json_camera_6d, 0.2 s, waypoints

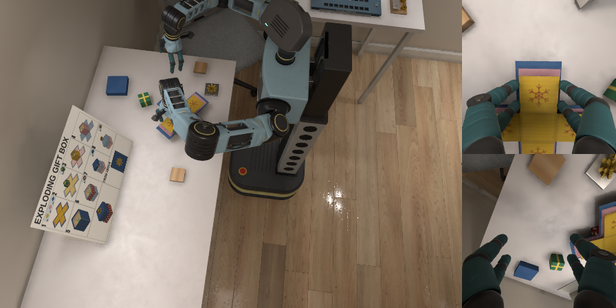R -250 -393 1428, -21 42 88, 47 84 -28, 94, tips 19 -55 131, 19 55 131, -19 55 131, -19 -55 131. L -243 -128 1402, -13 47 87, -75 -63 22, 59, tips 19 37 131, 19 -37 131, -19 -38 131, -19 37 131. Base. Camera 2118, 2 -37 -93
{"right": {"position": [-0.250, -0.393, 1.428], "rotation": [0.859, -0.356, 0.369, 0.469, 0.836, -0.285], "gripper": 0.094, "thumb": [0.019, -0.055, 0.131], "index": [0.019, 0.055, 0.131], "middle": [-0.019, 0.055, 0.131], "ring": [-0.019, -0.055, 0.131]}, "left": {"position": [-0.243, -0.128, 1.402], "rotation": [-0.651, 0.624, -0.432, -0.747, -0.627, 0.220], "gripper": 0.059, "thumb": [0.019, 0.037, 0.131], "index": [0.019, -0.037, 0.131], "middle": [-0.019, -0.038, 0.131], "ring": [-0.019, 0.037, 0.131]}, "base": [0.000, 0.000, 0.000]}

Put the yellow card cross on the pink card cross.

{"right": {"position": [-0.250, -0.393, 1.428], "rotation": [0.858, -0.356, 0.370, 0.469, 0.836, -0.285], "gripper": 0.094, "thumb": [0.018, -0.056, 0.131], "index": [0.019, 0.056, 0.131], "middle": [-0.019, 0.055, 0.131], "ring": [-0.019, -0.055, 0.131]}, "left": {"position": [-0.242, -0.128, 1.403], "rotation": [-0.652, 0.623, -0.433, -0.746, -0.628, 0.220], "gripper": 0.059, "thumb": [0.019, 0.038, 0.131], "index": [0.019, -0.038, 0.131], "middle": [-0.019, -0.036, 0.131], "ring": [-0.019, 0.036, 0.131]}, "base": [0.000, 0.000, 0.000]}
